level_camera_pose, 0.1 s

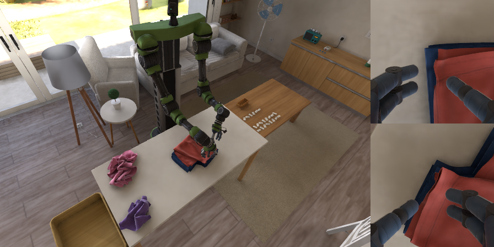R 237 1243 794, 4 100 3, -99 4 11, 34, tips 0 -26 146, 12 25 147, -12 25 147. L 310 1249 946, 7 96 -27, -71 -15 -69, 35, tips 0 26 145, 12 -25 146, -12 -25 146. Base. Camera 2140, 4 75 66, 100 -5 0
R559811448504600503401504511034t500500500i500500500m500500500 L578812487507596473429485431035t500500500i500500500m500500500 B500500500

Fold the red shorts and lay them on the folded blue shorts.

R559807448504600503401504511034 L578808487507596473430485431035
